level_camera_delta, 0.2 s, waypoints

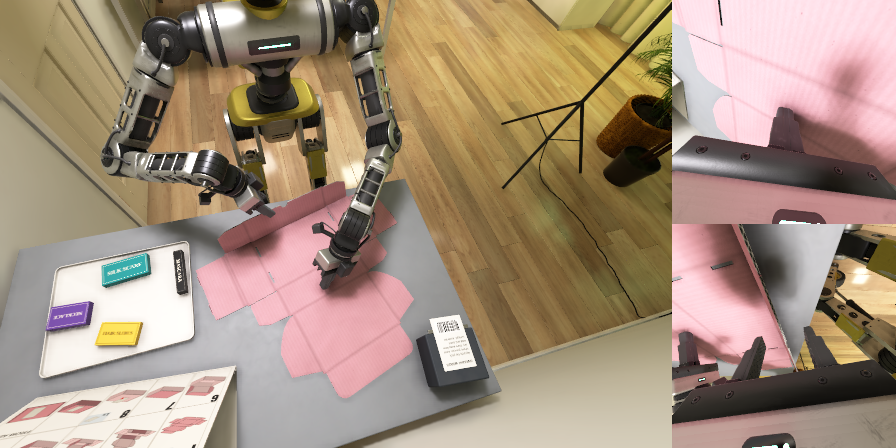R -147 700 439, 40 90 15, -50 7 86, 54. L 21 785 249, -29 87 -39, 77 45 44, 0. Base. Camera 801, 6 87 48, 100 -6 0

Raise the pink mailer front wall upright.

R502512498500500500508 L497513514504500500501 B500500500
